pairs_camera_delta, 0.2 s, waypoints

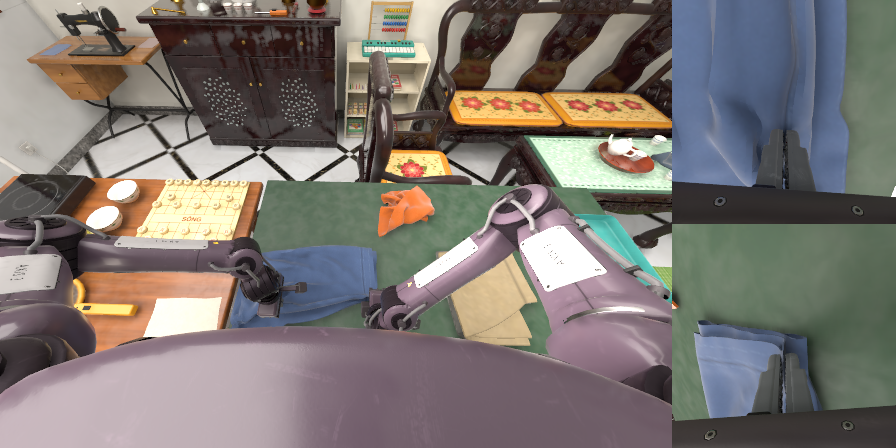R 117 231 714, 2 -7 100, -4 100 7, 3. L -175 242 690, 0 51 86, -1 86 -51, 2. Base. Head 2 58. Camera 1521, 0 -53 -85

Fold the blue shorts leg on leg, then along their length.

R: position x=+0 y=+0 z=+0 rotation rx=+0.3 ry=+0.0 rz=+0.0 grip=-3 | L: position x=-1 y=+10 z=-8 rotation rx=+4.4 ry=+0.5 rz=-0.3 grip=-2 | base forward=+0 left=+1 turn_left=+0.0 | head pan=+0.1 tilt=+0.0
